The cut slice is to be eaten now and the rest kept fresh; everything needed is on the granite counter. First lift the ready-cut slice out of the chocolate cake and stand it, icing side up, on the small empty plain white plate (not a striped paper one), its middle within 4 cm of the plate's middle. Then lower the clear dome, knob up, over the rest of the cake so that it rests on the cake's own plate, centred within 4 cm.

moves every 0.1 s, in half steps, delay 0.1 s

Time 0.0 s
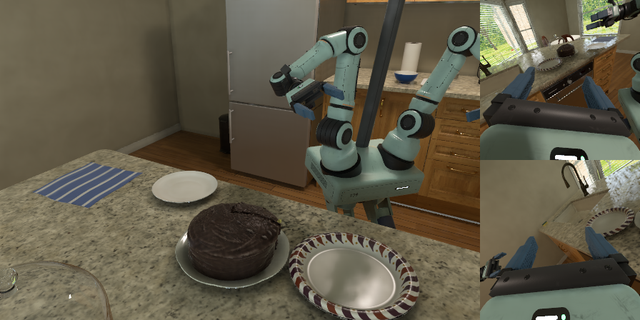C524 R563562481543507410417542464094e600529564 L676572484409507459465540585094e703532568

hold
R500494500e493496516 L500494500
R500478498e482486541 L500478498e502480500
R500458496498500500500e475474555 L500458496e504460500
R502444494e475468555 L502444494498500500500e504448500
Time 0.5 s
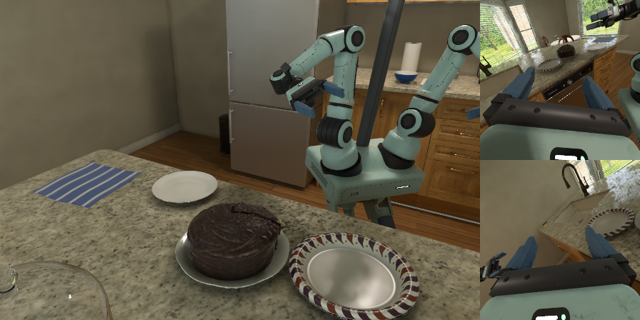C524 R563558481543506410417542464094e598527570 L676568484409507459465540584094e703529568

R502440494e480468547 L502438494e502444500
R502446498e486470537 L502446496e502446498
R500458502e491474524 L500458502e502448496
R498476506502500500500e493482518 L498476506502500500500e502458496
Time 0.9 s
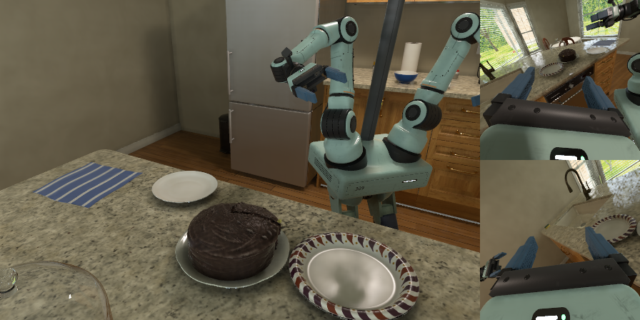C524 R563548481543506410417542463094e595521577 L677558483409506458464541584094e704519568

Re495494514 L498494506
hold
hold
hold
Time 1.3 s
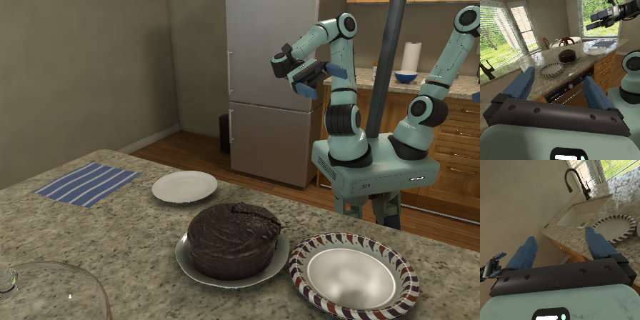C524 R563548481543507410417542464094e594521578 L676558484409507459464540585094e704516568

hold
R502500494
R500500494
R492500494502504502500
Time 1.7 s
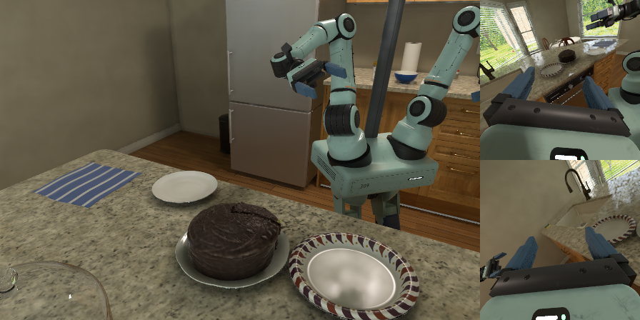C524 R563547481543507410417542464094e594521578 L676557483409507459465540585094e704516568

R481498485502508506500
R468498468502514508500
R455498450505518512500
R441498437507524516500
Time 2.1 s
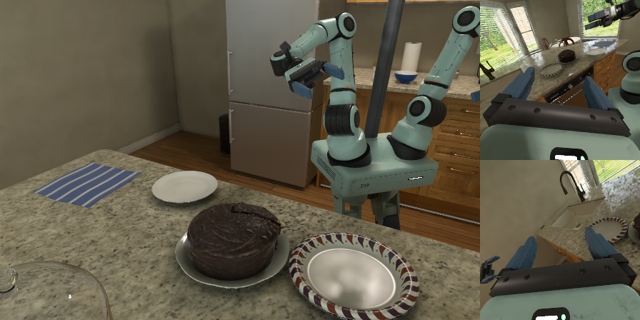C524 R558547476536510407413539471094e593519575 L676557484409507459464540584094e704516568

R428498426507528520500
R416496416507534522500
R407496407509538524500
R401496399509540524500
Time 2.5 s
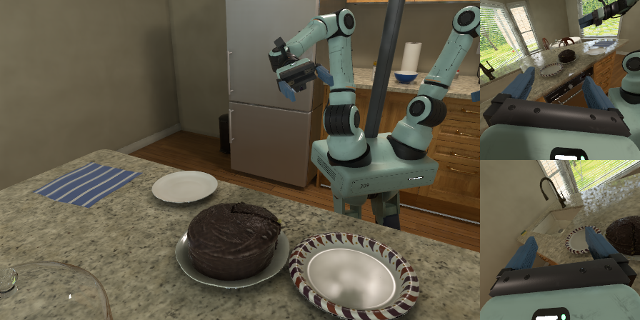C524 R543547462515519403405528490094e588515566 L676557484409507459464540584094e704516568

R398496393511542523500
R398498391511544523500e466484420
R400502391511546521500e464488416
R406510395511548517500e460494414
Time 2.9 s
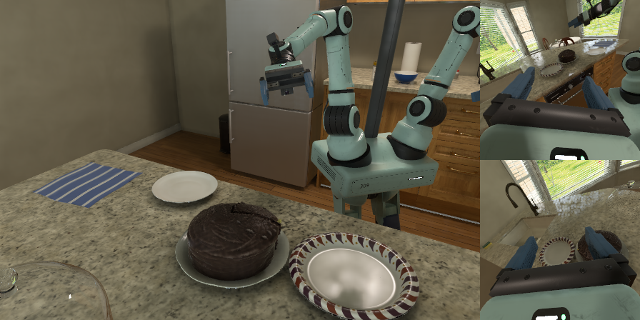C524 R525546442487526404402514517094e582513552 L676557484409507459465540584094e704516568

R413518400513548511500e456500414
R421528410516546507500e454508414
R432538421518544501500e452514416
R442550431520544497500e450518418
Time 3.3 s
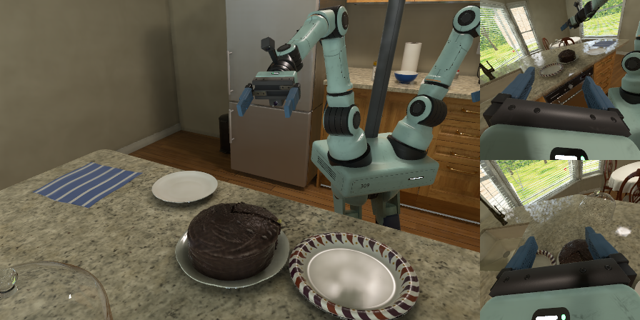C524 R510551425459534415411506545094e573513536 L676557484409507459464540584094e704516568

R455558442522542491500e450524422
R470570454525540485500
R482580469527536481500
R493580480527532479500
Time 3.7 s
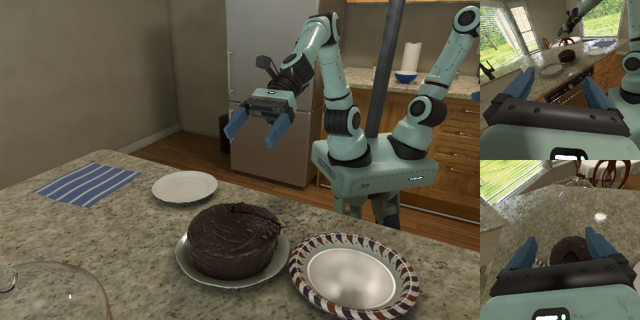C524 R504564416444549434425504566094e564518523 L676557484409507459464540584094e704516568

R503580488527528477500
R514578493527522475500e461532452
R520574501527518475500e462532460
R518564509525516475500e464530468
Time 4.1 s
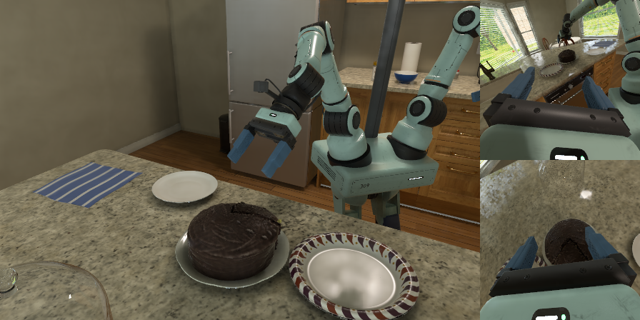C524 R505578414444567452437502577094e557524513 L676557484409507459465540584094e704516568

R522554509521512477500e474526471
R520542509517510481500e481522479
R518530507513506485500e485516485
R512518505509504489500
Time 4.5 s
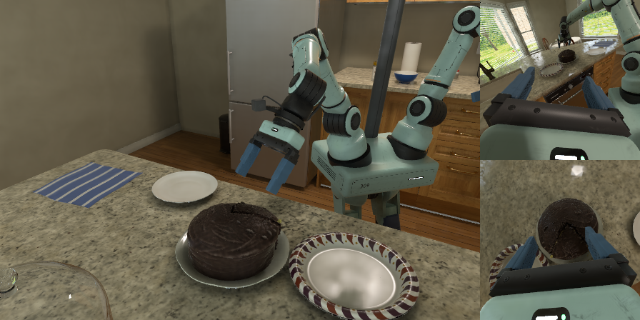C524 R509586416450579465442500582094e553528509 L676557484409507459464540584094e704516568

R506510502
hold
hold
hold
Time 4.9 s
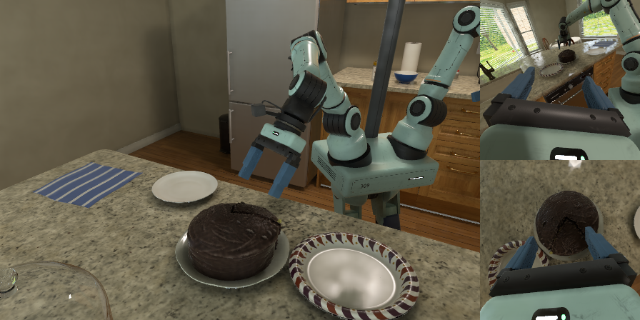C524 R510587416452581467443500582094e553529508 L676557484409507459465540584094e704516568

R488520505504502494466
R476542509507504488500
R469562512511506483500
R471566512511504483500
R480560509507504488500
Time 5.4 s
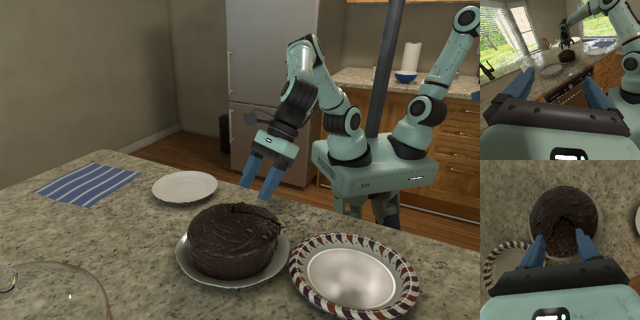C524 R506595417457586472445500584060e548533505 L676557484409507459465540584094e704516568

R488552505504502494500
R494548502
R498548502
R500546502
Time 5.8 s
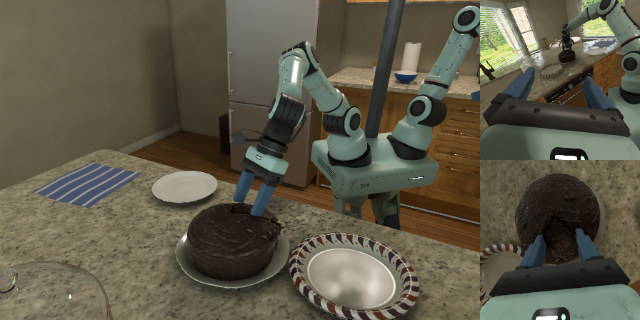C524 R504604418460588474446500584060e546536504 L676557484409507459465540584094e704516568

R500546502
R500538502
R498530500504500498490
R498524500504500498490
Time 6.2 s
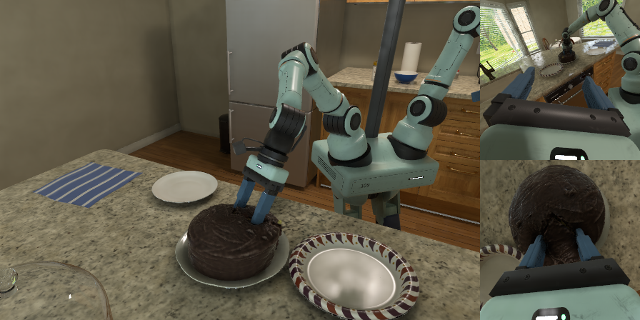C524 R504609418460587473446501584060e545537503 L677557484409507459464540584094e704516568

R498522500504500498490
R498520502502500498490
R498520502502500498490
R498520502504500498490
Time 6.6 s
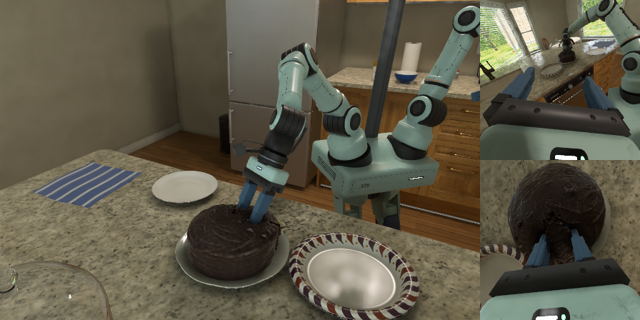C524 R504609418460587473446501584042e545537504 L677557484409507459464540584094e704516568

R498518502504500498490
R498518500504500498490
R498518502504500498490
R498516502502500498490
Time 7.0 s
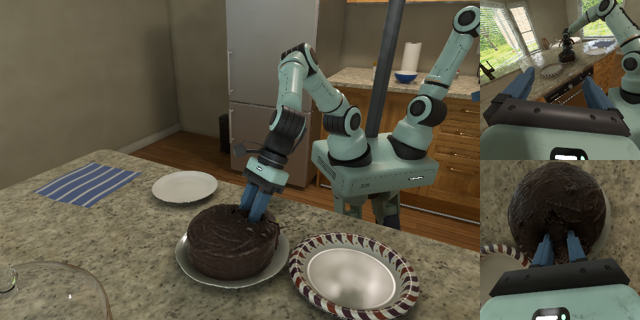C524 R504609418460588473445501584029e545537503 L677557484409507459464540584094e704516568

R498516502502500498490
hold
hold
hold
R502496502502500498495
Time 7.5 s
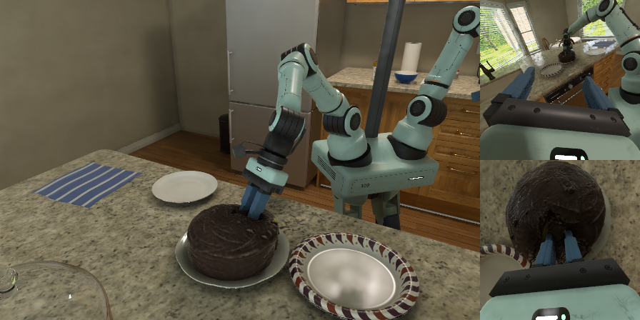C524 R504610419460588474445501584023e545537503 L677557484409507459465540584094e704516568

R504478504
R506462504
R508450506
R512436507
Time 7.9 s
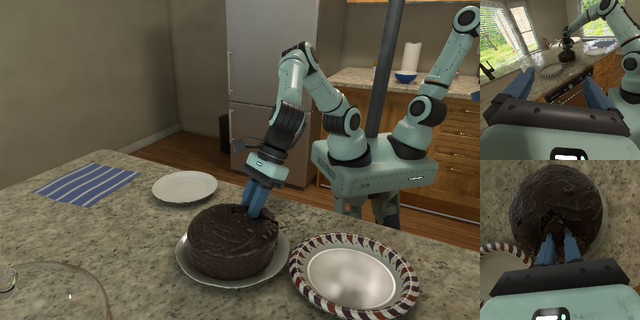C524 R505605419461589474446500584021e547535505 L676557484409507459465540584094e704516568

R517424511
R523412515
R527406517
R525416517
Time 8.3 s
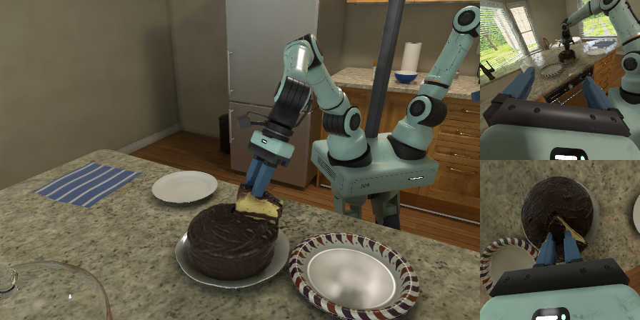C524 R509590422461588474445500584020e551530509 L676557484409507459465540584094e704516568

R521436513
R512464507
hold
hold
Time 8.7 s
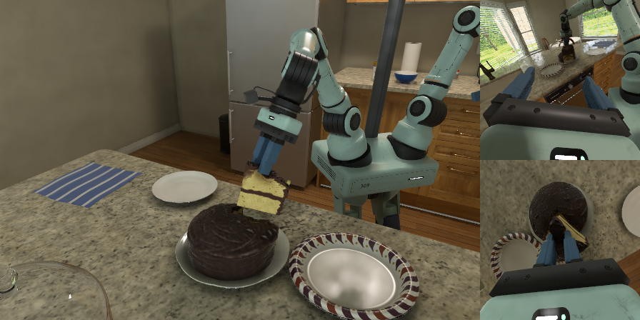C524 R511582423461588474445500584020e554527511 L676557484409507459465540584094e704516568

hold
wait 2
R487494517500502500500
R470492536500504500500
R451488559502506500500
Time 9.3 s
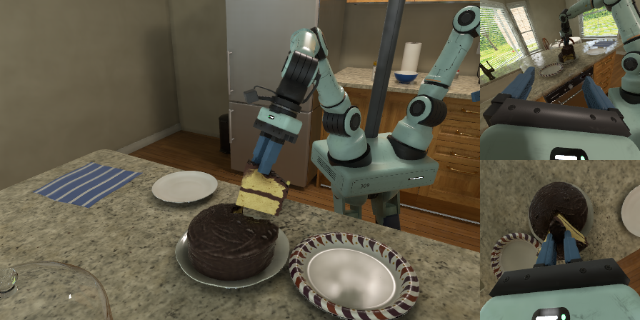C524 R510581425461588475446500584020e554526512 L676557484409507459465540584094e704516568

R438488575502506498500
R430492586502506498500
R425494592500506498500
R425500594502508498500
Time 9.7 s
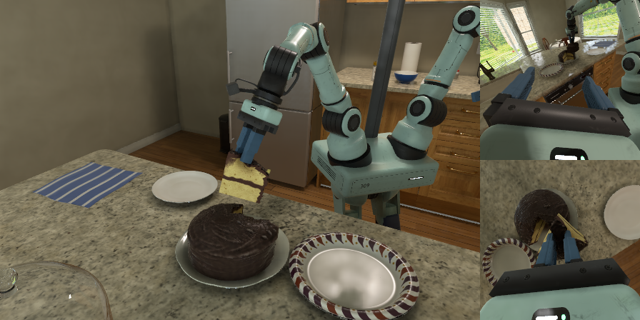C524 R499580438461589477449500586020e557522519 L676557484409507459465540584094e704516568

R425502594502508498500
R427506594502508498500
R429506590500506498500
R444504571500506500500
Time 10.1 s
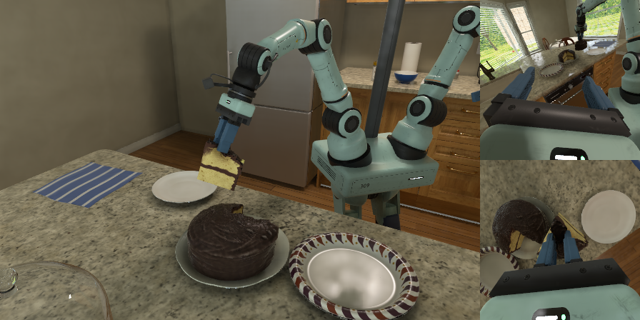C524 R485581455461590479453500588019e559520522 L676557484409507459465540584094e704516568

R461504550502504500500
R474502535e487504513
R476502531500502498500e483504517
R474500533500504500500e483504521
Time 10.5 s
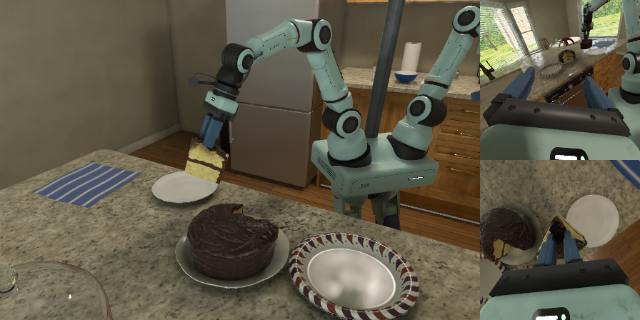C524 R478582464461590481455500589019e557521524 L676557484409507459465540584094e704516568

R468500542
R455512558500506498500
R444524571500506498500
R444538571500506498500
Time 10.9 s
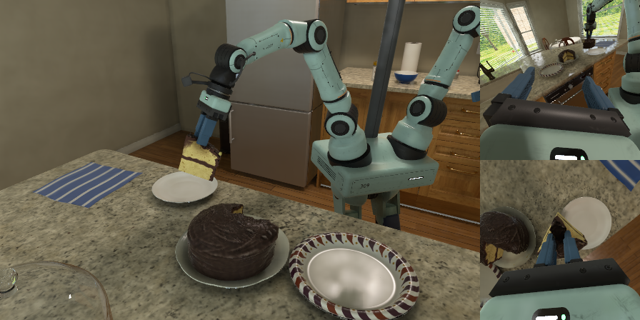C524 R472583472461590482457500591019e553522527 L676557484409507459465540584094e704516568

R449548565500506498500
R459556554502506498500
R464560544502506498500
R472558532
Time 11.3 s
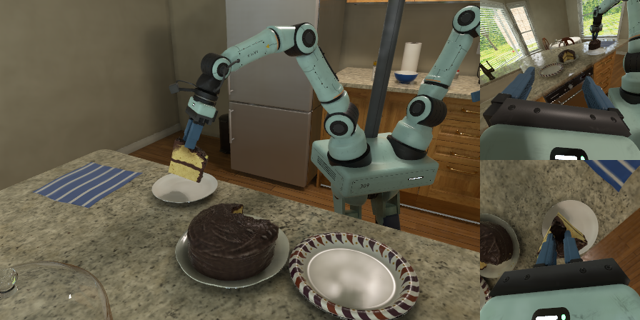C524 R463592483462591484461500592019e547525532 L676557484409507459465540584094e704516568

R479548523500504500500
R489530515
hold
hold
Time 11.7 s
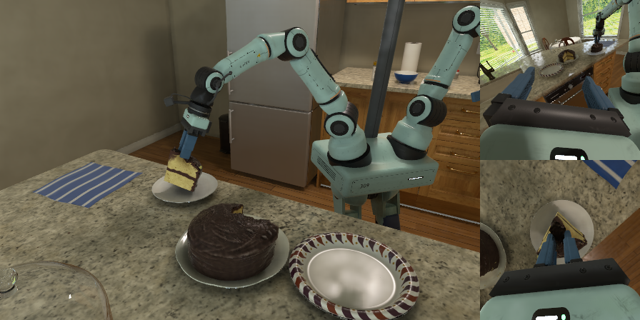C524 R459601487462591485463500593019e544528533 L676557484409507459465540584094e704516568

hold
hold
R500508498
R500518498
R502526498
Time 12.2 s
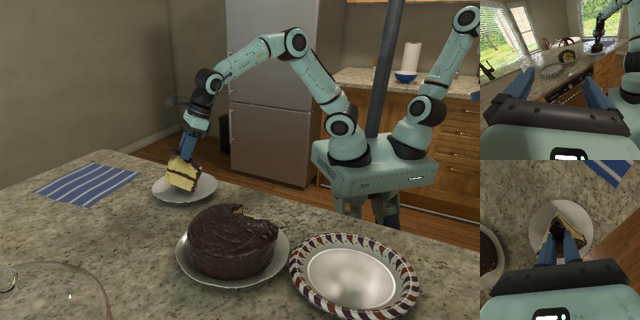C524 R459601487462591485463500593019e543528533 L676557484409507459465540584094e704516568

R502526500
R500526500
R500526502
R500520502
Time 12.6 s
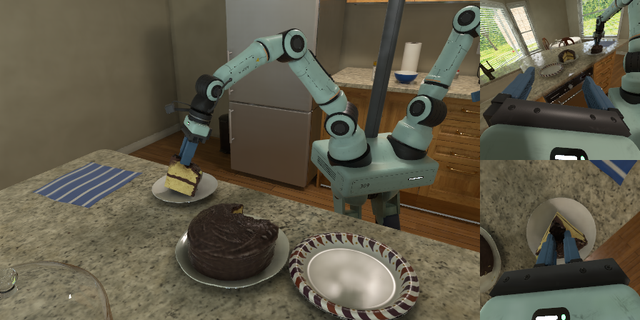C524 R459606487462591485463500593019e542529533 L676557484409507459465540584094e704516568

R500514502500500498540
R502508502500500498540
R502506502502500498536
R502504500
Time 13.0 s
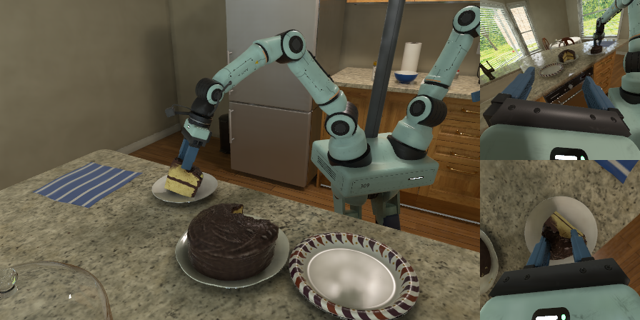C524 R459608487462591484463500593060e541529534 L676557484409507459465540584094e704516568

hold
R500504500500500500500
hold
hold
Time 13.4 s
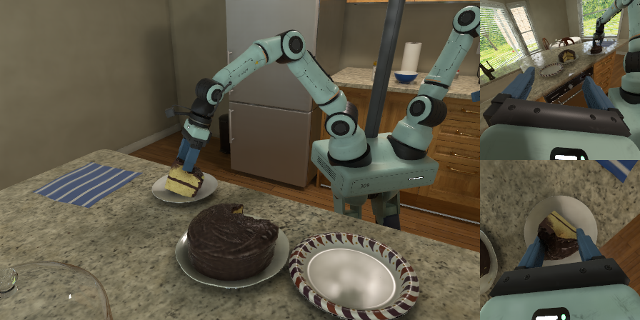C524 R459608487462591485463500593062e541529534 L676557484409507459465540584094e704516568

hold
R504478502
R508454502500500500490
R516430493500498500490
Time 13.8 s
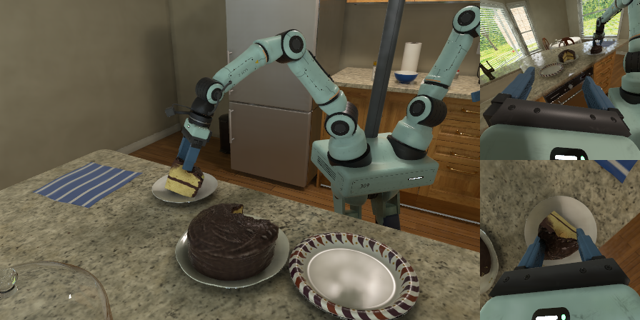C524 R459605487462591485463500593055e543528533 L676557484409507459465540584094e704516568

R523424479500496502469
R533436448502486506500
R544452420505474510500
R551466397505468512500e528488467
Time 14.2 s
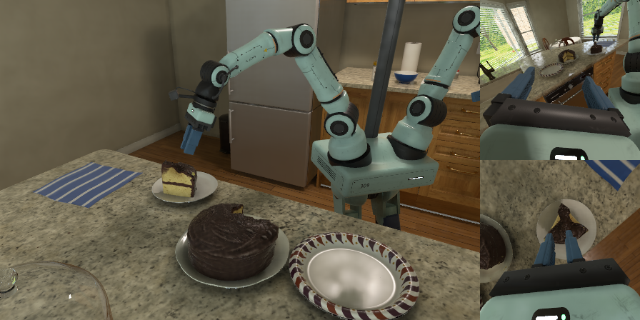C524 R465593480460590483456498590024e549524530 L676557484409507459465540584094e704516568

R554474387505466512500
R554480383505466514500
R554480385505466514500
R556480385505466514500
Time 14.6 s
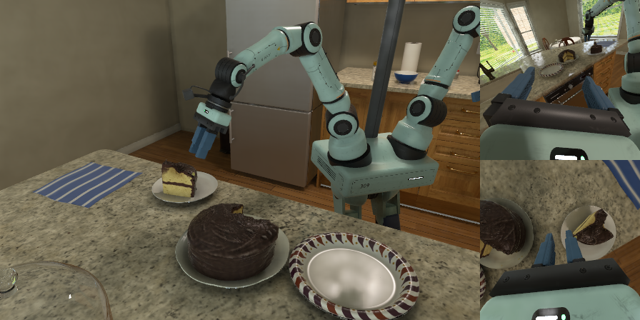C524 R475588459457587477438490578024e551524525 L676557484409507459465540584094e704516568

R558480385505464514500
R564484389505464514500
R573486394505464514500
R581486402505464516500
